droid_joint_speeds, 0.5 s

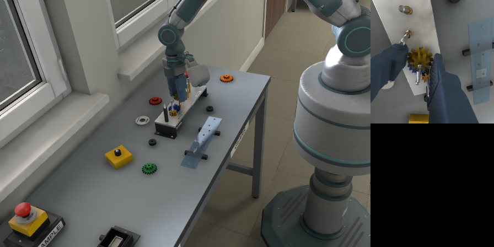R joints -34 43 98 6 43 -48, 480 329 101, -10 2 -99, -97 21 10, 37. Torso joints 170. Base. Camera -342 1108 858, 57 -55 -61, -73 -68 -8

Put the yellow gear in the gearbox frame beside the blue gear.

[0.00, 0.04, 0.00, 0.01, -0.04, 0.00, 0.65, 0.000, 0.000, 0.000, 0.000]
